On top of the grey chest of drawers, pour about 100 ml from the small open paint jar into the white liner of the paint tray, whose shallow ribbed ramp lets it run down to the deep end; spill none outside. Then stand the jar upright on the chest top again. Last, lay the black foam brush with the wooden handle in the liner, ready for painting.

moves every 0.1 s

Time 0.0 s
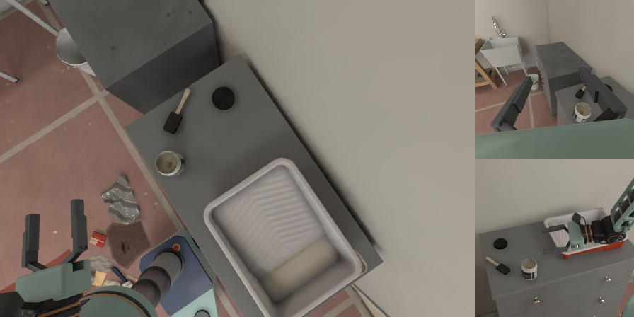C585 R422596237475524594594483530080e407497151

hold
R502505501499501500500
R506513503497503501500
R512527507493505501500
R518541511489508502500
R524554514486510502500
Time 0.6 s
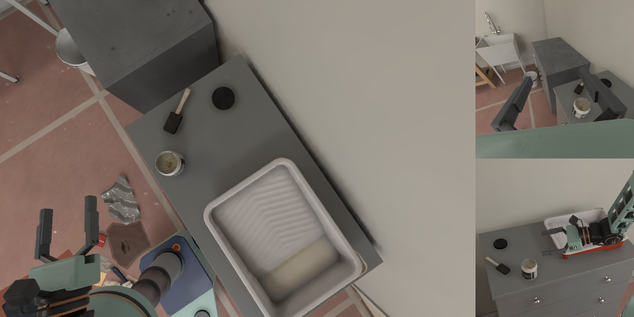C585 R425602239479529593595486526080e409499156

R527564516484512503500
R529569516482513503500
R530572516481513503500
R530572516481514503500
R531572516481514503500
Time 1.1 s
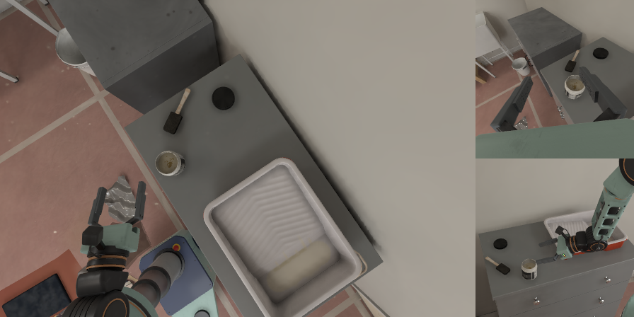C585 R437629245492550586599495512080e415510175

R529568515482513503500
R526563513484512503500
R521551510487510502500
R516538507490508501500
R510524504493505501500
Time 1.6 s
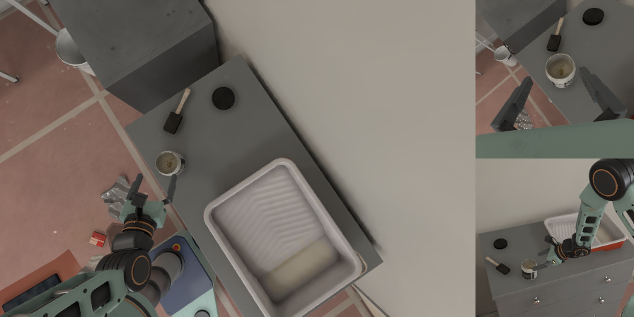C585 R446653250502566575600500498080e418523190

R506513502
hold
R501502500499501500500
R500500500
hold
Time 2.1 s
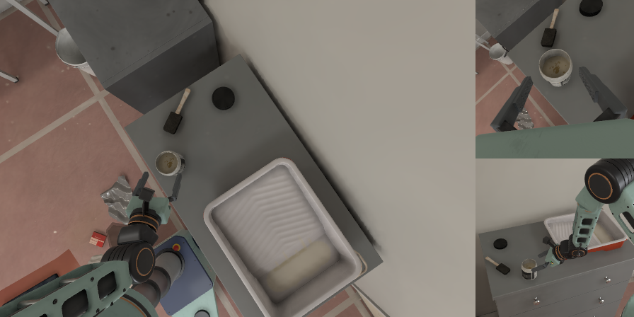C585 R448656251503569572600500495080e419525191

hold
R501506503e504506503
R501514507e506513509
R501524513
R502531518
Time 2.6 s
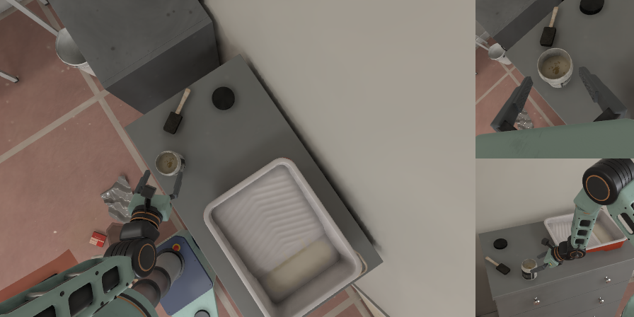C585 R448660253504569572600500495080e420528194

R502533521
R502531522
R501528522
R501525522
R501521520
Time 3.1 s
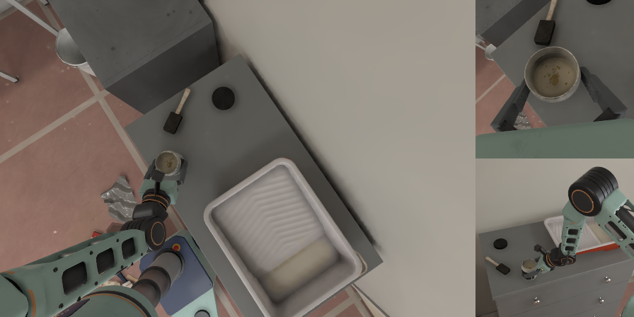C585 R449672262504569572600500495080e421540202

R501516517
R501510511
hold
hold
R500500500500500500460
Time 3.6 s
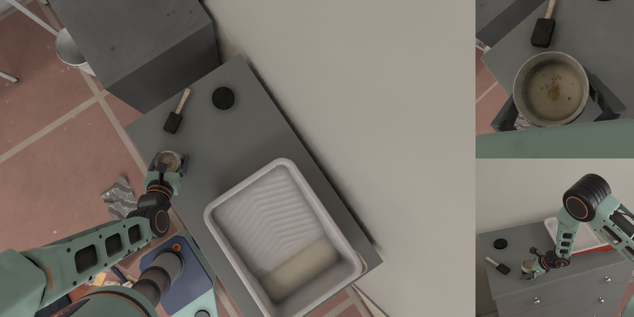C585 R449676266504569572600500495080e421545205

R500500500500500500460
R500500500500500500460
R500500500500500500460
R500500499500500500490
R500500499500500500490
R500500499500500500490
hold
hold
R500500500
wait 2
R502493498
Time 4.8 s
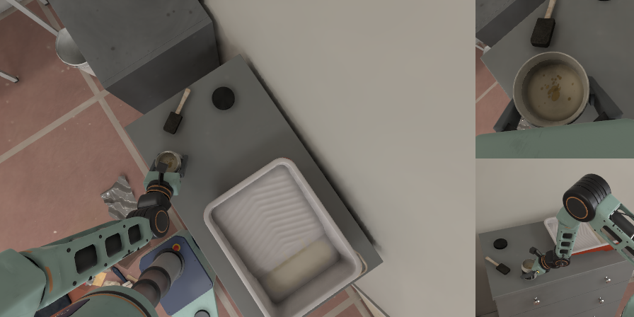C585 R449676266504569572600500495070e421545205

R505485495
R509472492
R512463488
R516454485
R519450481500501501500
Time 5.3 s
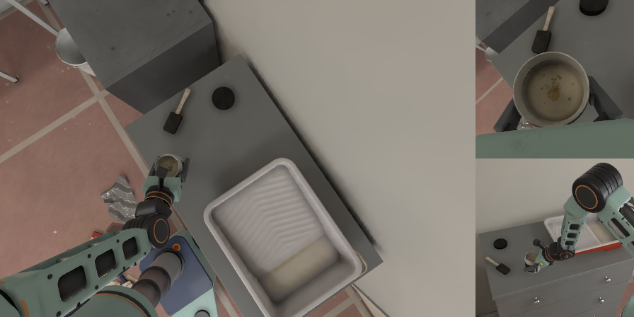C585 R453664262504569572600500495070e422536199

R526451476499503501500
R532457470498505502500
R540467463497508504500
R546478456496510506500e524478463
R552487450495513507500e528485466
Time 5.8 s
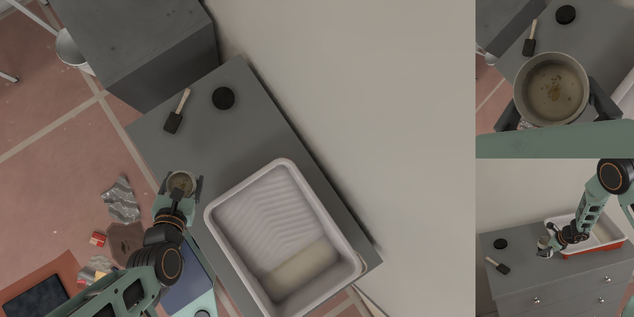C585 R467650249507572569599504486070e427523185

R555494448495515508500e529491469
R555498447494515508500e528494472
R555500447494516508500e526497474
R555500446494516508500
R555500446494516508500
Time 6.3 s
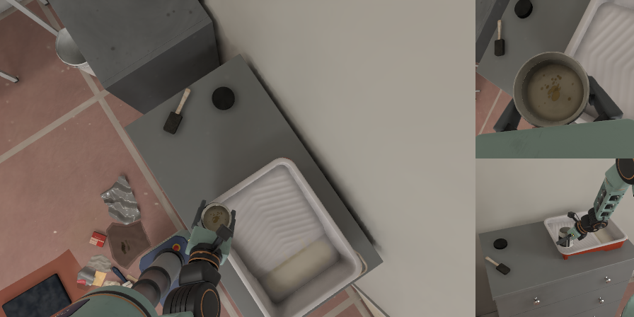C585 R489650228512578561593513465070e438520173

R555501446494516507500
R555501446494516507500
R555501446494516508500
R554500446494515508500
R553500447494515508500
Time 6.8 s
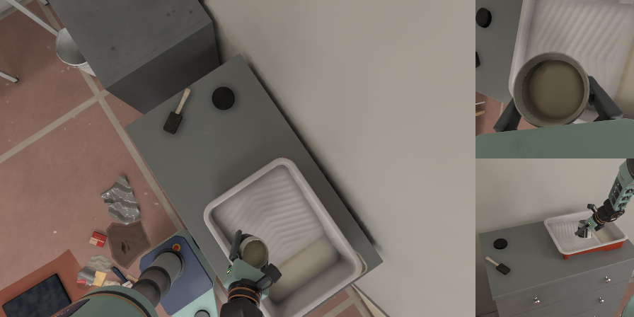C585 R511650207516584552581519445070e447522166

R550500449494514507500
R544500456495513506500
R537500462495511505500
R528500472496509504500
R521499479497506503500
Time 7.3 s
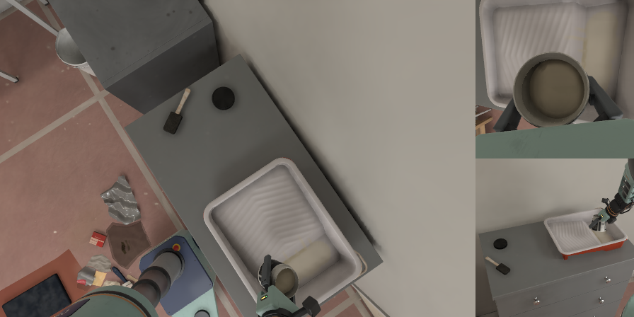C585 R526651192516589544570521431070e453526165

R512499487
hold
R502499497500501500500
hold
hold
hold
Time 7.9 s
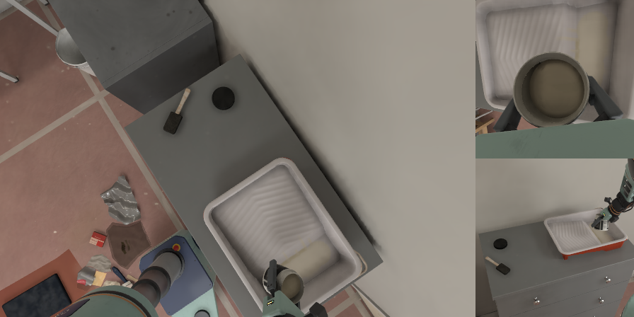C585 R529651189516589543568521429070e454528165

R498499499499500504500
R496500499497500509500
R494500499496500515500
R492501498495500519500
R491500497494500521500
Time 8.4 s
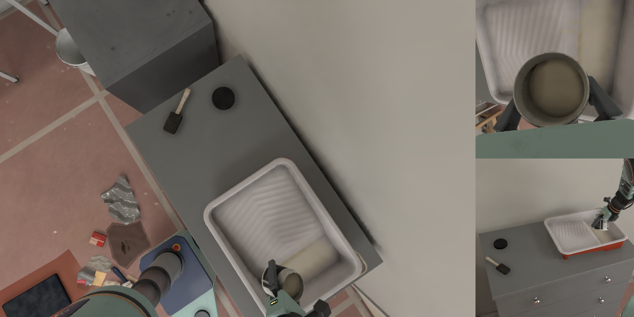C585 R527651189505592540565527429070e455531168

R491499496493500522500
R492499497494500519500
R494499497495500516500
R495499498496500513500
R496499498497500512500
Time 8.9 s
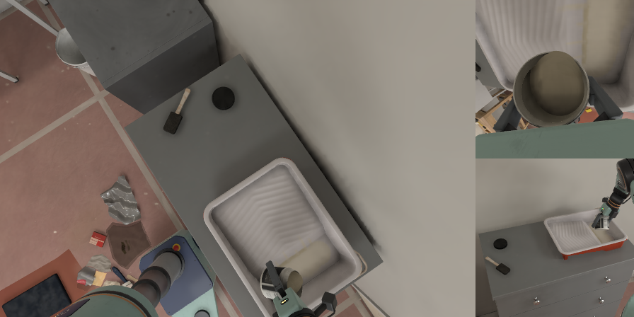C585 R524651188482593533556537426070e460539171

R496499499497500511500
R497499499497500511500
R497499498497500511500
R497499498497500511500
R498499499497500511500
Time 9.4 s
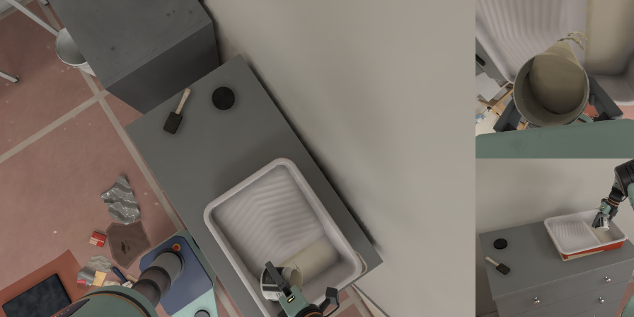C585 R523651188468590529550542425070e464545171

R497499499496500511500
R498498499497500511500
R497498499497500511500
R498498499497500511500
R498498499497500511500
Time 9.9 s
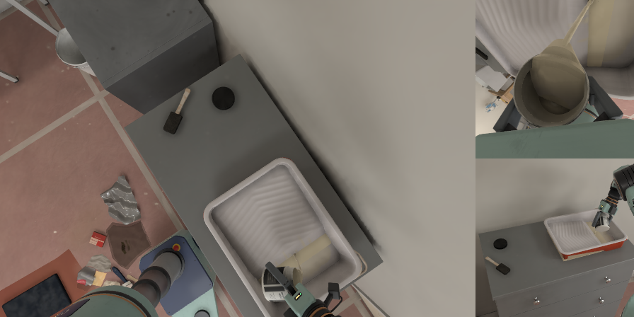C585 R522651187454585525544546423070e468552171

R498498499497500511500
R498498499497500511500
R499497499497500511500
R499497499497500511500
R499497500497500509500
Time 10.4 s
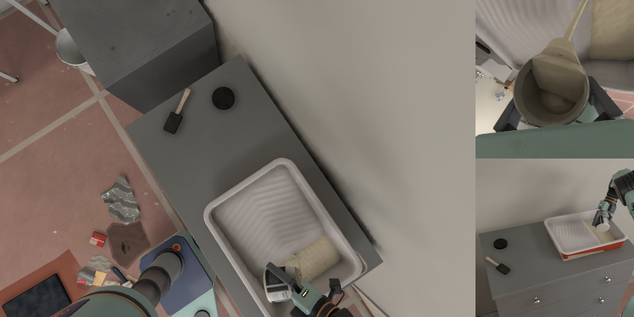C585 R521650187442579521537548421070e473559169

R499497500498500507500
R499497500499500505500
R499498499499500504500
R500498499
hold
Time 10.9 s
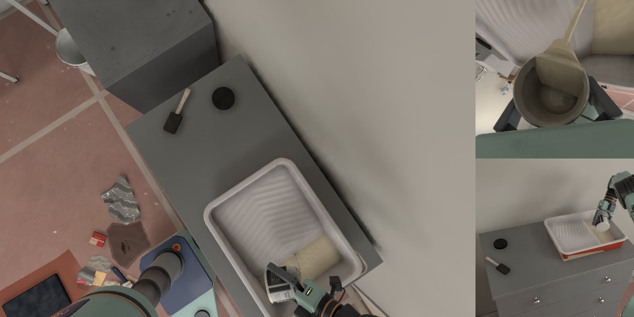C585 R521649187436575519533549419070e475564168

hold
hold
R500501500501500496500
R501503500502500492500
R501504500504500486500
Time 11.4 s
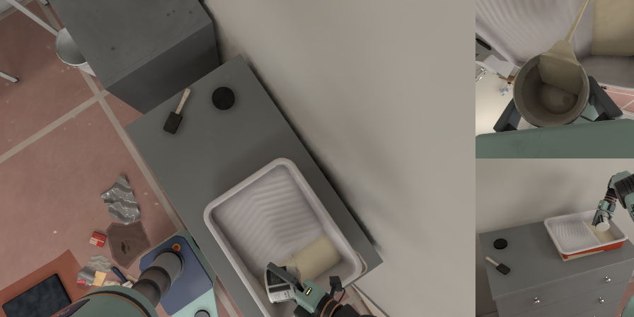C585 R521650187438576520534549420070e474562169

R502503500506500481500
R503503500507500477500
R504501501507500475500
R505501501506500475500
R506500501506500475500
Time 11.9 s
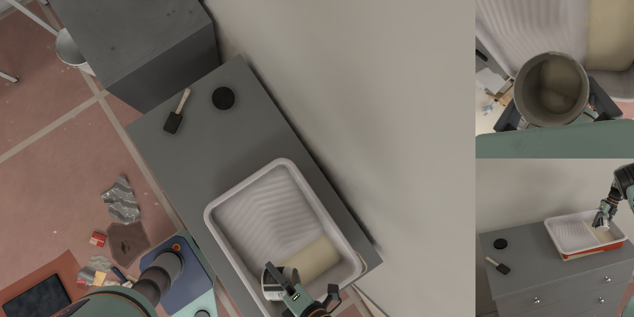C585 R523651188463589527548544424070e465547171

R507499501507500475500
R507499501507500475500
R508498501507500475500
R509499502507500475500
R510498503507500475500
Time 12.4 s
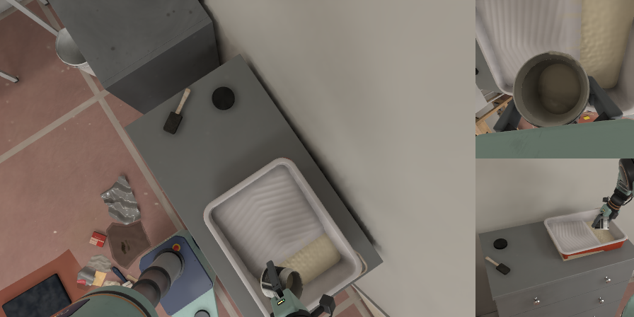C585 R526651189494593536561532428070e457534169

R511498502507500475500
R511497502507500475500
R511497502507500475500
R511498502507501475500
R510500502506501477500
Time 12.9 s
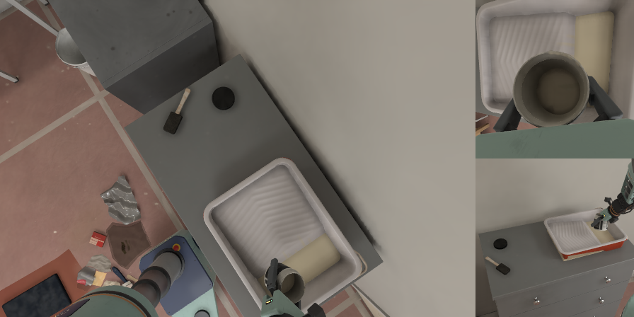C585 R530650190525585546570517430070e455526161

R508501501504500482500
R506500500503500488500
R504499500502500492500
hold
hold
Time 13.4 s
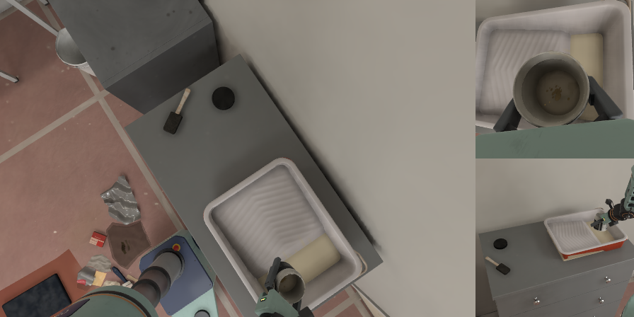C585 R532651191540577549572507431070e456526159

hold
hold
hold
R494500506500498500500
R486499513501496499500
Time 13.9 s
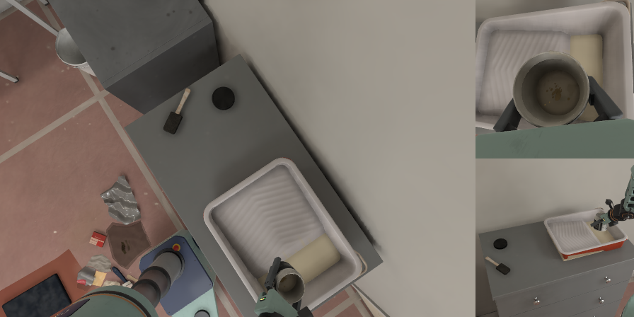C585 R532651191540577549572507431070e456526160

R473499525501493499500
R463498534501490498500
R453498543502487498500
R447498548502485498500e481493516
R444499550502484498500e480493517
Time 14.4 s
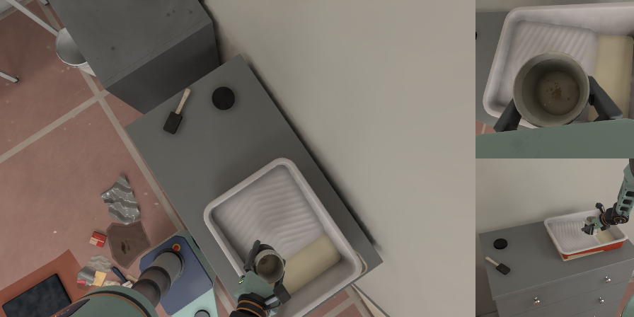C585 R518650204535575556581506441070e450523165

R443498551502484497500e479494518
R442498552502484497500
R442498552502484498500
R442498552502484498500
R442499551502484498500
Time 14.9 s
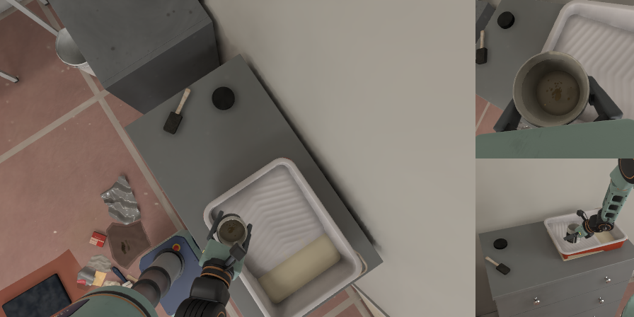C585 R496650225524573564592504460070e441521172

R441499551502484498500
R441498551502484497500
R441498551502484497500
R442500551502484498500e478503519
R443506550502485498500e481509522
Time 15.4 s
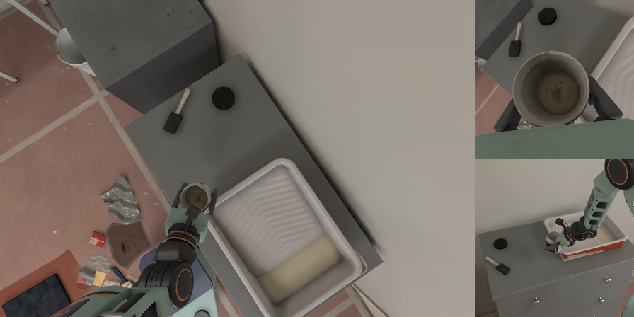C585 R473650245512570570598502482070e431522181

R446515547502487498500e483516527
R451529542502490499500e485526535
R458542536501494499500e487535540
R467549529
R474549522
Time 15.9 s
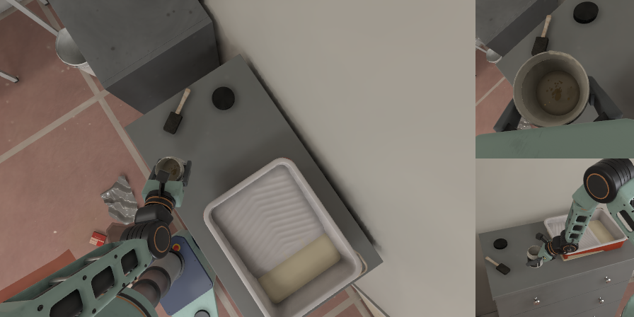C585 R454661262504569572600500494070e426532194

R482541515
R488532510
R494524505
R497518502
R499512500
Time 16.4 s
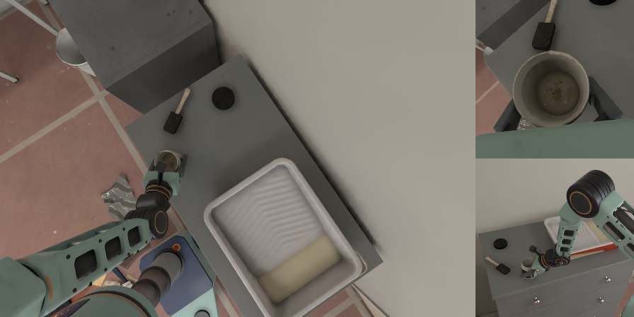C585 R449675266504569572600500495070e424543203

hold
hold
hold
R500500499500500500514
hold
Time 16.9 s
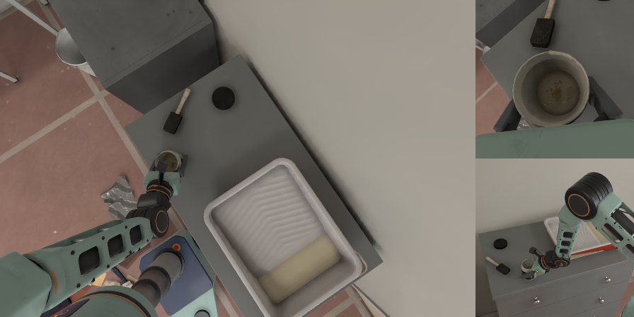C585 R449676266504569572600500495070e424545204

hold
R500500500
hold
hold
R500493497
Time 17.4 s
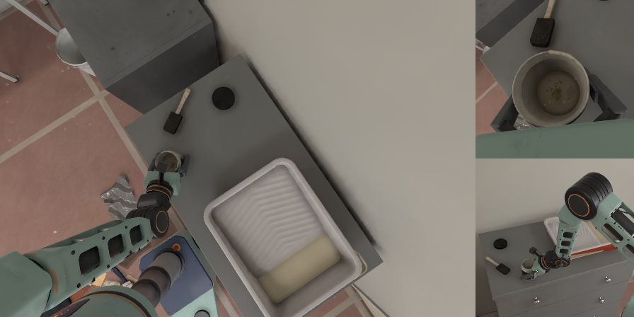C585 R449676266504569572600500494080e424545204

R499484493
R499471488
R499461484
R500454483
R500451486500501500490
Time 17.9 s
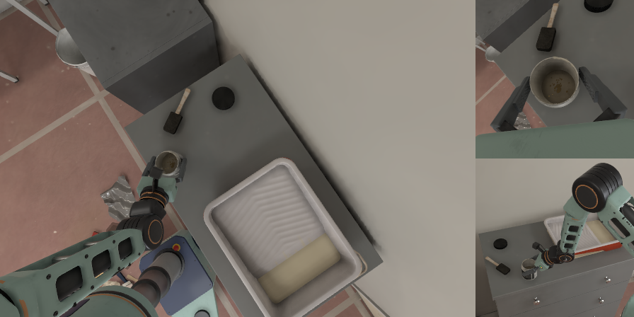C585 R449665262504569572600500494080e422535198

R501454504500504500500
R502460524500508500479e486475484
R503471545500511500500
R504480558501513500489
R504493563501514500500e472517523
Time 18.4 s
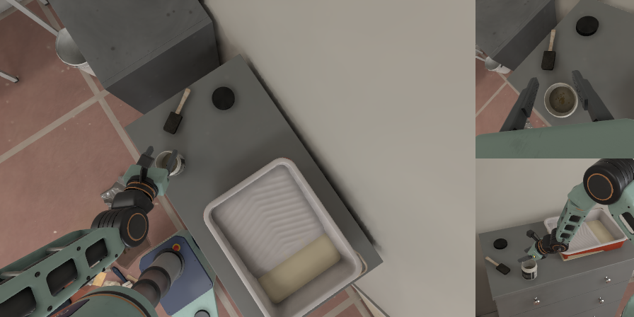C585 R450651271512569572599500484049e417526193

R504504565501514500490e463530535
R504518563500514500500e455543543
R504527560500513500493e452553546
R503531553501512499500e454556542
R502529545501510499500e461554535
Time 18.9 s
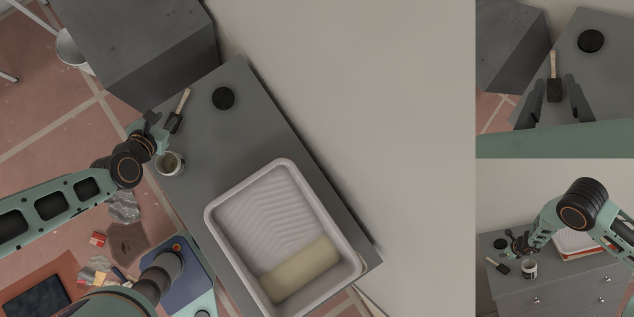C585 R452657295524569568594501467033e402541208

R502523534501508499500e470544525
R501516524e479533517
R501510514e486521510
R501505507500502500503e490513506
Re493506503
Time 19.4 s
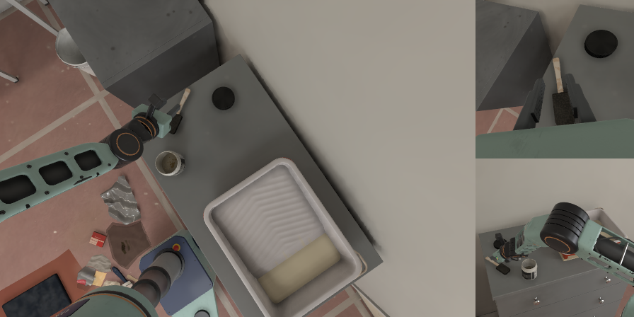C585 R452664305529568567592500460033e394554215

R501501501
R500500500500500500495
hold
hold
R500499500500500499505
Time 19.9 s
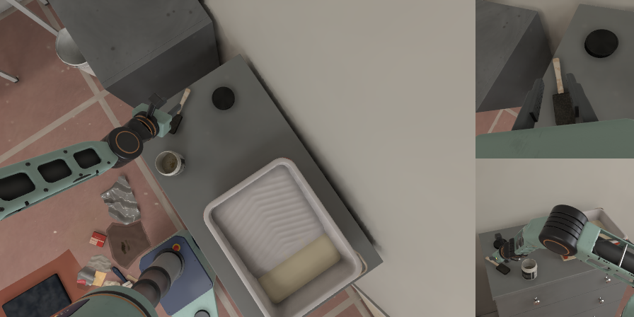C585 R452664305529569567591500459031e393554215

hold
hold
hold
hold
R502507501
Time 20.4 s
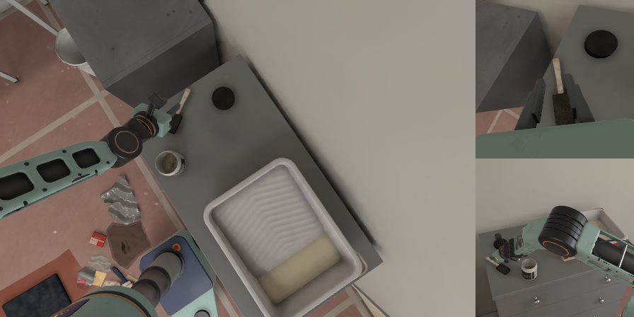C585 R453664306530568567591500459031e392555215

R503516503e498518507
R505526506e498530511
R506532508e500534511
R505531507
R504527504
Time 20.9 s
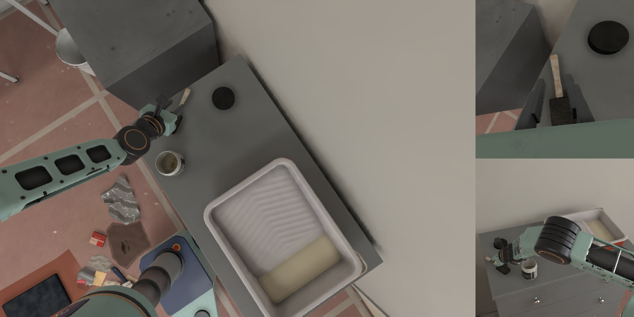C585 R454673308530569566591499459031e392564218

R503522502
R501518501501500500470
R500512501
R500507500
R500504501
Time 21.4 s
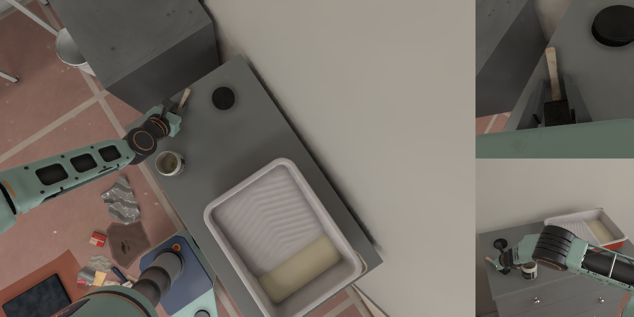C585 R455680309530568567591500459019e392571220

hold
R501502501
hold
hold
hold
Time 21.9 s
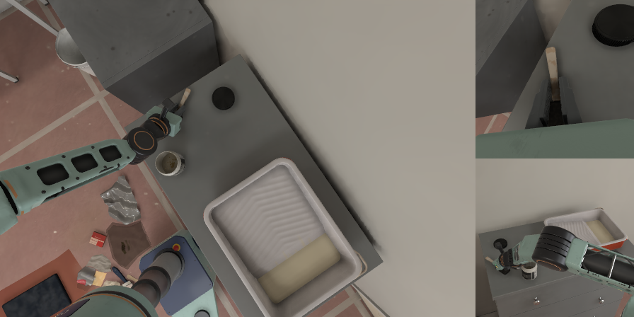C585 R455681309530568567591500459014e392572220

R501493500
R501483500
R500467500
R500455499
R500448499
